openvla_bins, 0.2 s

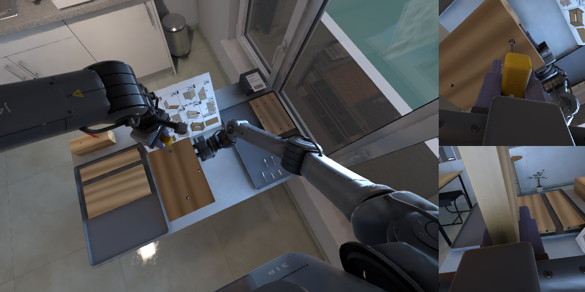R -159 46 780, -92 37 -15, -40 -87 30, 20. L -173 -17 572, 0 33 94, 41 -86 30, 26. Base. Camera 959, 0 -33 -94

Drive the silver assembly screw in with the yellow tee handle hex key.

128 128 128 128 128 128 1 128 128 128 128 101 51 0 128 128 128
